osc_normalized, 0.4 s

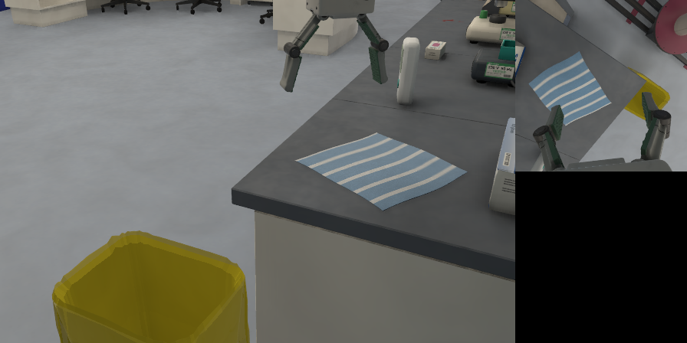R 643 -407 1064, -1 0 -100, -71 71 1, 119. Base. Camera -10 -663 1295, 76 45 -47, 50 -87 -1

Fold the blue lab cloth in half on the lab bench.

[0.343, -0.362, -0.006, 0.006, -0.005, 0.346, -0.89, 0.000, 0.000, 0.000]
